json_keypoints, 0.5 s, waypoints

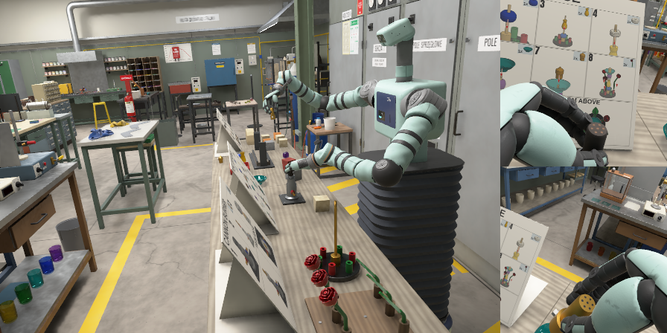R 524 -292 352, -3 50 -86, 100 7 0, 10, tips 12 27 105, 19 49 106, 5 50 105. L 491 5 139, 25 -78 -58, -95 -30 -1, 13, tips 13 -26 104, 19 -51 105, 5 -51 105. Base. Camera 716 1447 629, -3 -95 -30, -100 6 -8
{"right": {"points": [527.9, -352.6, 455.1, 508.8, -293.1, 351.6, 538.8, -291.0, 351.6], "thumb": [11.8, 26.7, 104.6], "index": [19.4, 48.5, 105.7], "middle": [4.8, 50.3, 105.3]}, "left": {"points": [461.2, 98.3, 208.0, 475.2, 0.1, 138.5, 506.2, 9.8, 138.7], "thumb": [12.8, -25.6, 104.4], "index": [19.4, -50.8, 104.9], "middle": [5.4, -50.7, 105.1]}, "base": [0.0, 0.0, 0.000]}

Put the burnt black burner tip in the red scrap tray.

{"right": {"points": [528.0, -352.7, 455.0, 513.9, -292.8, 351.5, 533.9, -291.4, 351.5], "thumb": [12.7, 41.8, 100.0], "index": [18.4, 43.4, 104.1], "middle": [4.5, 41.4, 101.4]}, "left": {"points": [461.2, 98.3, 223.9, 481.2, 1.9, 154.5, 500.3, 7.9, 154.6], "thumb": [13.8, -38.1, 101.0], "index": [18.6, -46.2, 103.3], "middle": [4.8, -44.7, 102.9]}, "base": [0.0, -0.7, 0.000]}
